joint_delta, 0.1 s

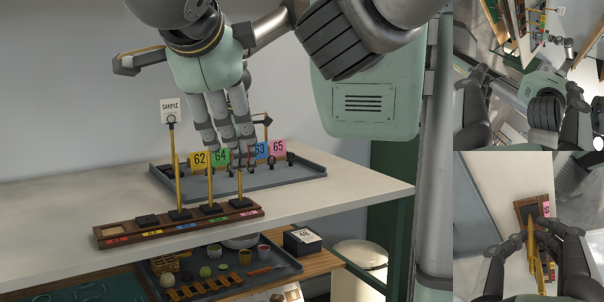R joints 104 57 -119 130 -72 -5 36, 387 -268 142, 0 0 -100, -57 82 0, 7, tips 0 -9 144, 23 22 146, 0 16 145, -23 22 147. L joints 55 143 -61 129 -40 85 -132, 205 366 450, 11 -88 -47, 24 -44 87, 126, tips 0 76 145, 23 -74 147, 0 -74 147, -23 -74 147. Torso joints 850. Base. Camera 14 925 527, 31 -91 -27, -95 -32 -3

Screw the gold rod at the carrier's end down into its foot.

R492506507500500498764493t500508496i500500500m500489496r500500500 L500499499500500498499500i500500500m500500500r500500500 T501 B500500500
